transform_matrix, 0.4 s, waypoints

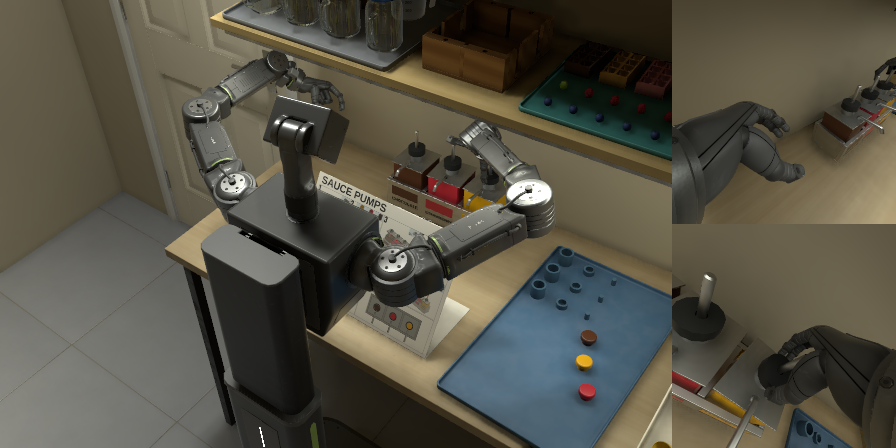R 626 -117 195, 0 0 -100, 100 -5 0, 44, tips 12 11 105, 20 67 106, 6 68 105, -8 35 48, -18 34 43. L 580 359 243, -16 -62 -76, -97 26 0, 49, tips 13 -8 104, 20 -70 106, 5 -70 106, -8 -34 55, -18 -33 50. Base. Camera -767 -805 1391, 56 50 -66, 62 -78 -6
right matrix: 0.045 0.999 -0.004 0.626 0.999 -0.045 -0.002 -0.117 -0.003 -0.004 -1.000 0.195; gripper: 0.044; thumb: 0.012 0.011 0.105; index: 0.020 0.067 0.106; middle: 0.006 0.068 0.105; ring: -0.008 0.035 0.048; little: -0.018 0.034 0.043
left matrix: -0.198 -0.967 -0.161 0.580 -0.739 0.255 -0.624 0.359 0.644 -0.004 -0.765 0.243; gripper: 0.049; thumb: 0.013 -0.008 0.104; index: 0.020 -0.070 0.106; middle: 0.005 -0.070 0.106; ring: -0.008 -0.034 0.055; little: -0.018 -0.033 0.050
base: 0.000 0.000 0.000

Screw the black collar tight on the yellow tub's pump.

right matrix: 0.045 0.999 -0.004 0.626 0.999 -0.045 -0.003 -0.117 -0.003 -0.004 -1.000 0.195; gripper: 0.054; thumb: 0.012 0.006 0.105; index: 0.020 0.072 0.106; middle: 0.006 0.073 0.105; ring: -0.008 0.034 0.053; little: -0.018 0.034 0.046
left matrix: -0.198 -0.967 -0.161 0.580 -0.740 0.255 -0.623 0.359 0.643 -0.004 -0.766 0.243; thumb: 0.013 -0.008 0.105; middle: 0.005 -0.070 0.105; little: -0.018 -0.032 0.050
